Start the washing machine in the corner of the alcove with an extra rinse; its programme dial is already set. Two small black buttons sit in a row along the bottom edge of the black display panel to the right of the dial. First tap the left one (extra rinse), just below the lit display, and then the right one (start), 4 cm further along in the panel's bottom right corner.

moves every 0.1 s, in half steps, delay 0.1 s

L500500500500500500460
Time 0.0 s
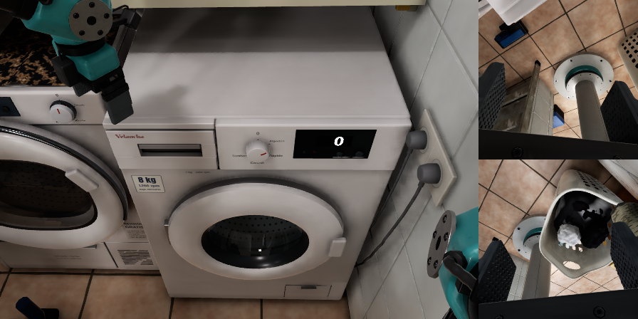C548 R560612275500600500573500432094 L442606378500600500573500431094

L514506499504500497460
L535516500511498492460
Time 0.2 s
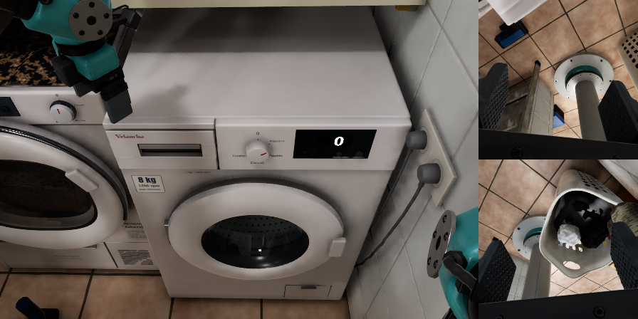C548 R560612275500600500573500432094 L443606378501600500573500431084

L560528497516496489460
L580534495521494484460
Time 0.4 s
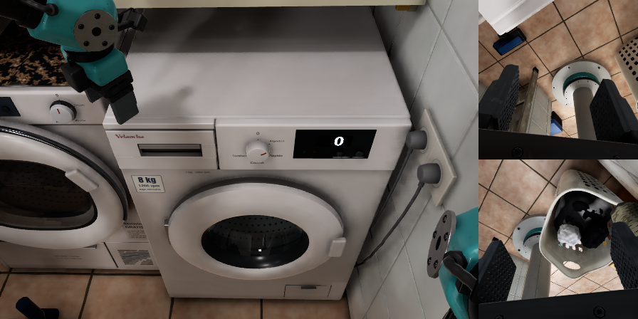C548 R560612275500600500573500432094 L447608378504600505574501432066

L590538494525494481460
L592538489527494481460
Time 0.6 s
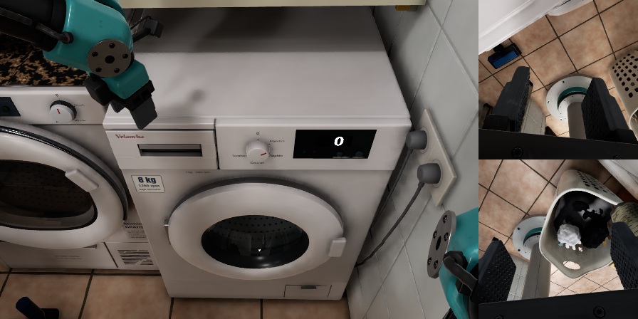C548 R560612275500600500573500432094 L457612377510599514575502434048

L585536488525494481460
L577534490523494482465
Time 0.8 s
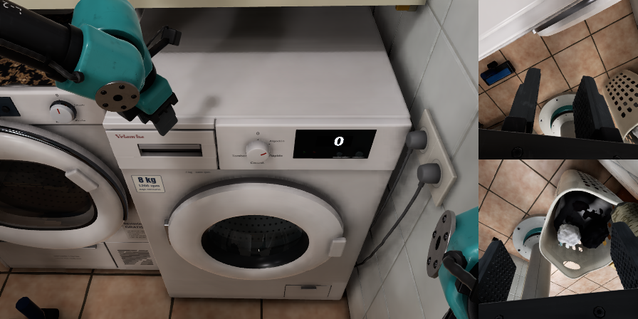C548 R560612275500600500573500432094 L467616376515596524577503436030

L570530495521496484500
L570530493521496484500
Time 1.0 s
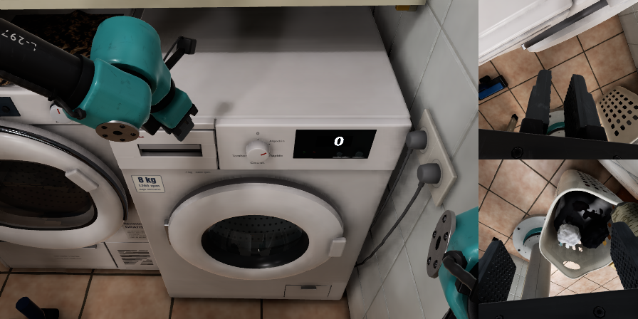C548 R560612275500600500573500432094 L474620375521593532578504438012

L568528494519496484500
L572530493519496484500
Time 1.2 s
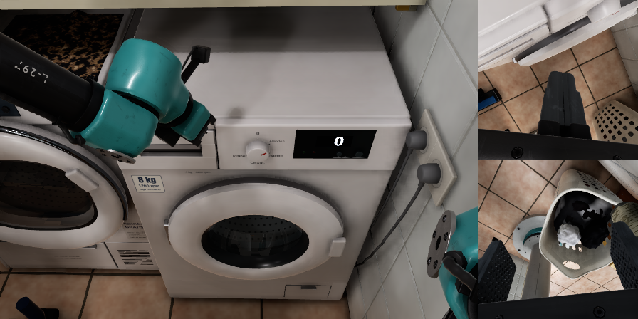C548 R560612275500600500573500432094 L482623374525589539580504440000

L578528494523496482500
L584532493525494481500
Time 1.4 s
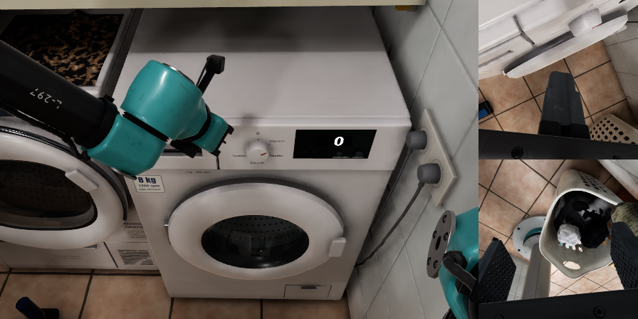C548 R560612275500600500573500432094 L490626374529584546581505441000

L590538490525494481500
L594540489525496479500
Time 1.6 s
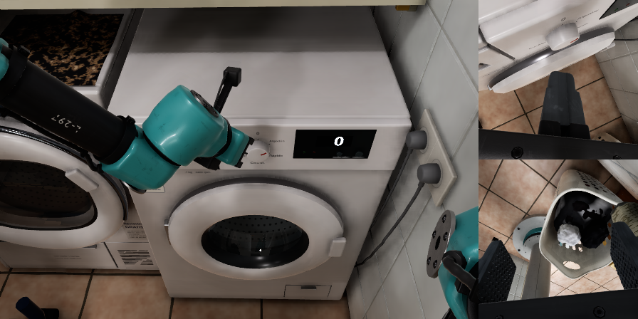C548 R560612275500600500573500432094 L499629373533577554583504444000

L590536490527494479500
L588532490527494479500
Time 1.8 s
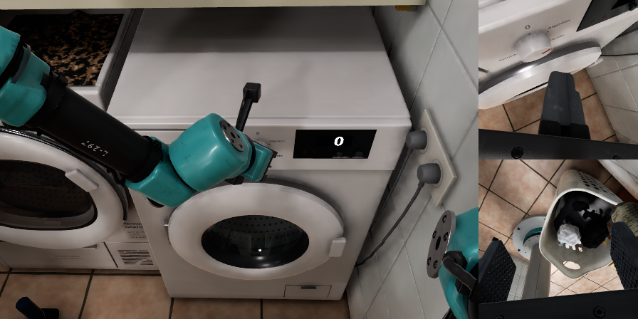C548 R560612275500600500573500432094 L509634371537570562584503446000

L590534490527494481500
L590536490525494481500
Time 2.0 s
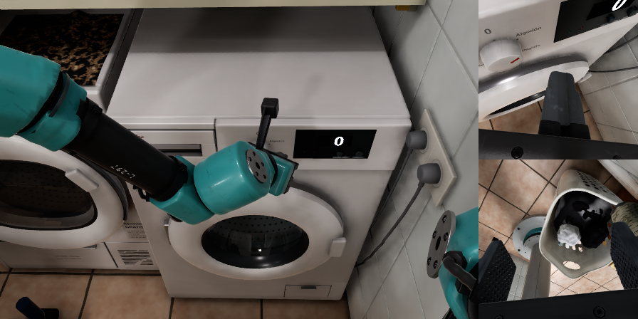C548 R560612275500600500573500432094 L519637370540561569585502448000

L583532489523496484500
L570522493522496486500
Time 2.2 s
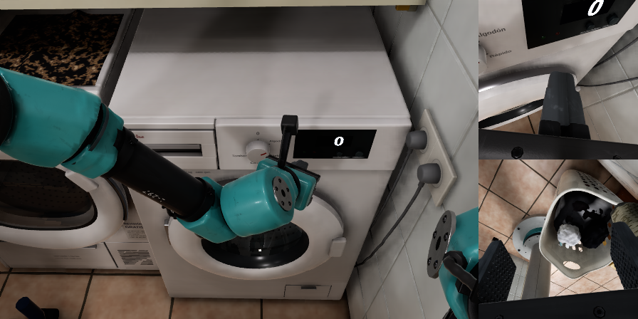C548 R560612275500600500573500432094 L528641369542552574587501450000

L553516498516496489500
L533508500511498492500
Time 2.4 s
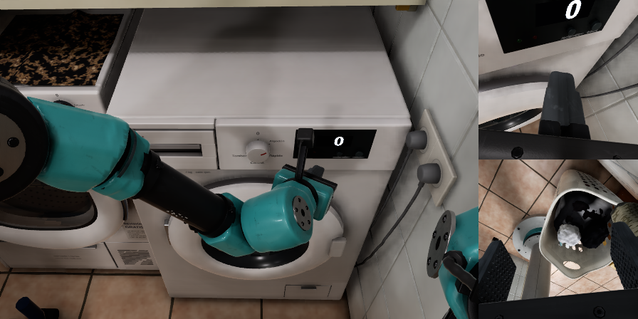C548 R560612275500600500573500432094 L535644368543545579587501451000

L514504501
hold
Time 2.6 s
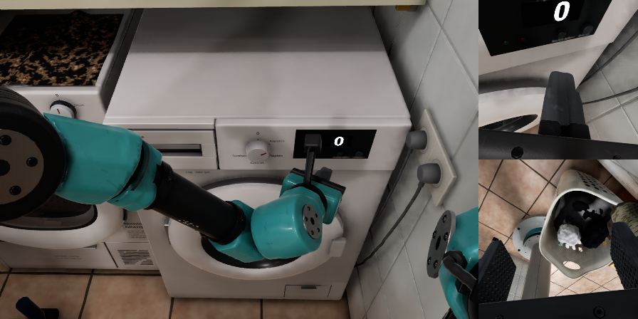C548 R560612275500600500573500432094 L538644368544541580588500452000

hold
hold
L510510512
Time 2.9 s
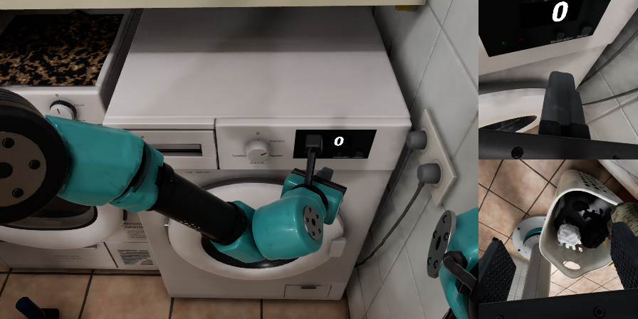C548 R560612275500600500573500432094 L538644368544541580588500452000

L525520528
L536528542
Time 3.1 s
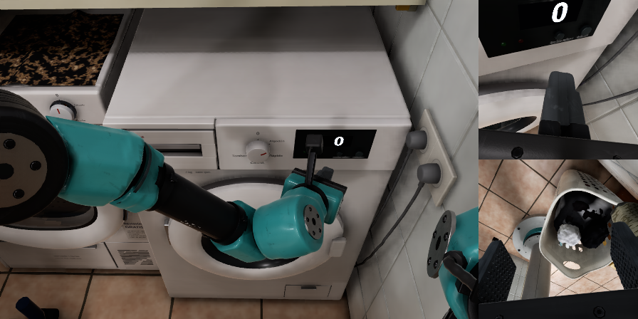C548 R560612275500600500573500432094 L539645369544541580588500452000

L543528547
L536522540
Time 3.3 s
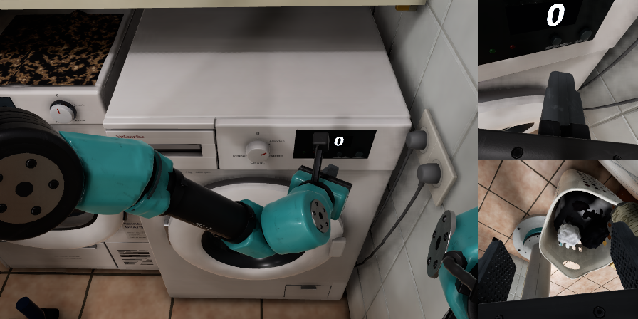C548 R560612275500600500573500432094 L543648374544541580588500452000

L523514528
L513506524
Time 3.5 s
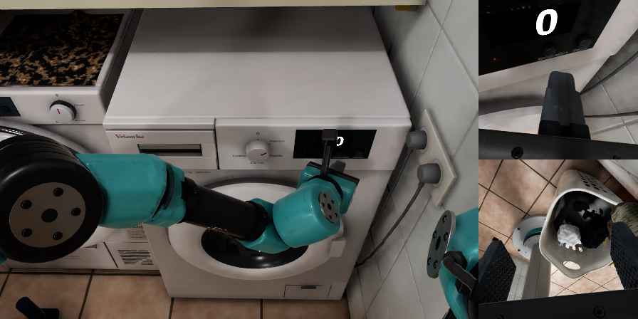C548 R560612275500600500573500432094 L547651378544541580588500452000

L506504523
L502502524
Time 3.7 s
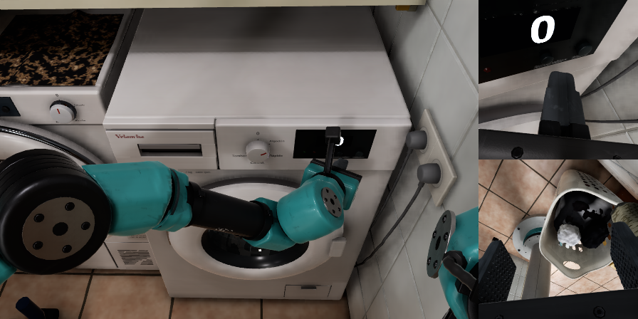C548 R560612275500600500573500432094 L549652381544541580588500452000

L500504520
L498500513
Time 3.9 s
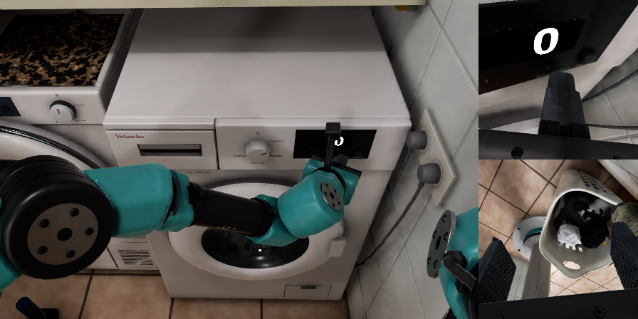C548 R560612275500600500573500432094 L549652383544541580588500452000

L499500504
L500500490
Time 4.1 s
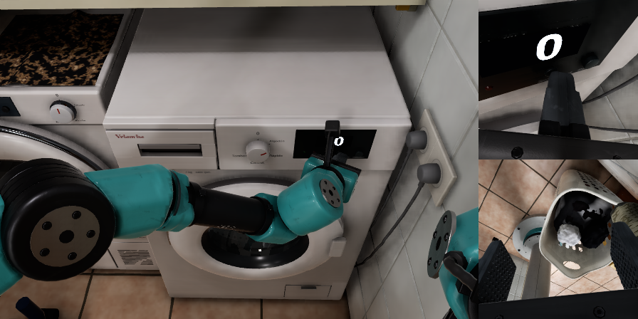C548 R561612275500600500573500432094 L549652384544541580588500452000

R500500500 L504502475
L517502472
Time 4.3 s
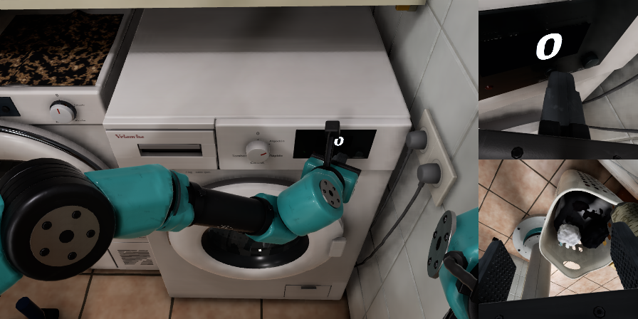C548 R560612275500600500573500432094 L549652384544541580588500452000

L533500478
R500500500 L541498490
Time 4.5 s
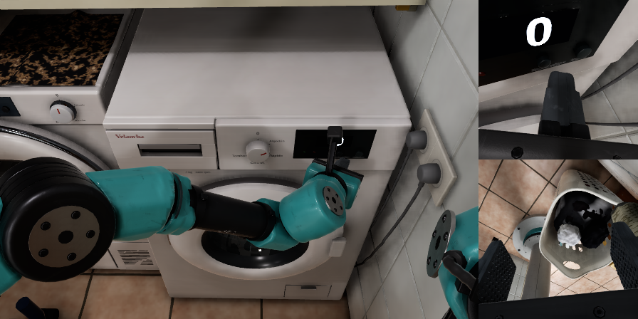C548 R560612275500600500573500432094 L550653381544541580588500452000

L540498499
L525498502
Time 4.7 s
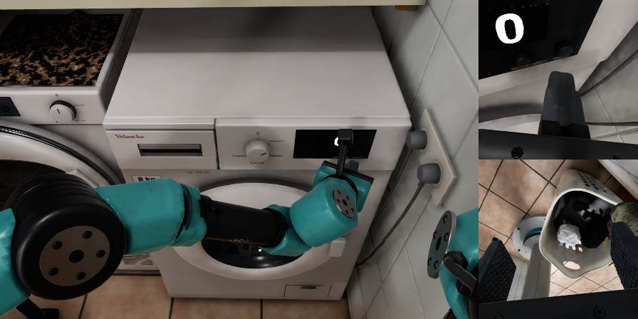C548 R561612275500600500573500432094 L555652379544541580588500452000

hold
hold
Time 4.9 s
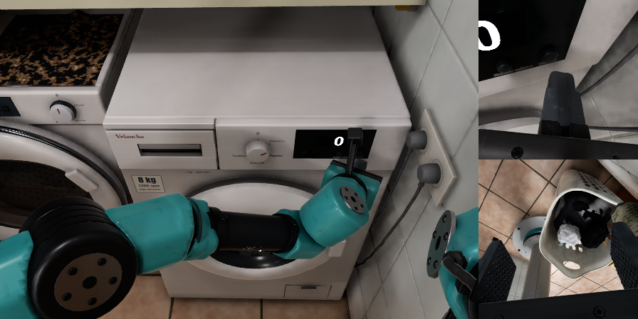C548 R560612275500600500573500432094 L558652380544541580588500452000

L502502500
hold
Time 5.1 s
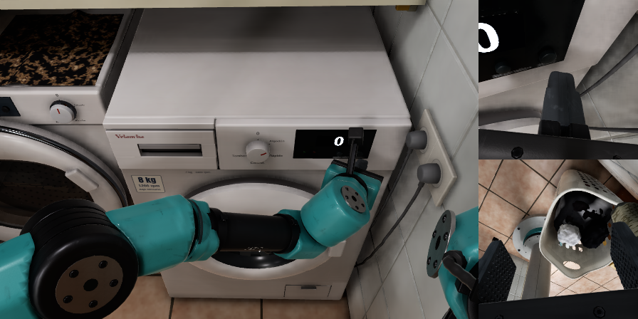C548 R560612275500600500573500432094 L558652380544541580588500452000

hold
L502500510
